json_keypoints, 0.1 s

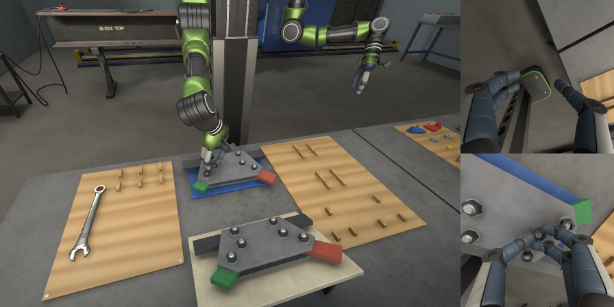R 565 -267 54, 0 -5 -100, 49 -87 4, 1, tips 0 -12 143, 12 15 146, -12 -4 138. L 348 452 164, -1 0 -100, 83 -56 0, 55, tips 0 37 146, 12 -35 146, -12 -36 146. Base. Camera 1085 -387 537, -73 25 -63, 29 96 4
{"right": {"points": [565.1, -261.7, 174.0, 560.1, -258.1, 53.7, 570.3, -276.2, 54.5], "thumb": [0.0, -12.4, 142.9], "index": [11.5, 15.0, 145.6], "middle": [-11.5, -4.0, 138.2]}, "left": {"points": [349.0, 452.5, 284.3, 379.3, 431.1, 164.2, 317.4, 473.5, 164.5], "thumb": [0.0, 36.6, 145.7], "index": [11.5, -35.0, 146.2], "middle": [-11.5, -36.2, 146.4]}, "base": [0.0, 0.0, 0.000]}

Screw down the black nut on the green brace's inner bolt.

{"right": {"points": [570.3, -263.2, 175.4, 570.5, -257.2, 55.1, 568.1, -277.1, 55.8], "thumb": [0.0, 5.1, 135.4], "index": [11.5, -5.6, 136.6], "middle": [-11.5, -3.2, 138.9]}, "left": {"points": [349.6, 452.2, 284.1, 380.1, 430.8, 164.0, 317.8, 473.4, 164.3], "index": [11.5, -35.3, 146.2], "middle": [-11.5, -36.3, 146.4]}, "base": [0.0, -0.2, -0.001]}
